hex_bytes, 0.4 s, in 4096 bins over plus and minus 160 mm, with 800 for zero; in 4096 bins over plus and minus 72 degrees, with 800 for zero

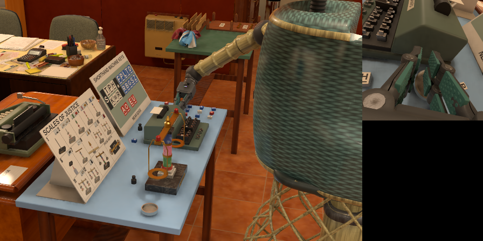R 9 937 2143, -34 48 -81, -92 0 39, 15. Base. Camera 997, 1 42 91, 100 -3 0

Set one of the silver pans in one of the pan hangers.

77E80489E800800800DD9800800800
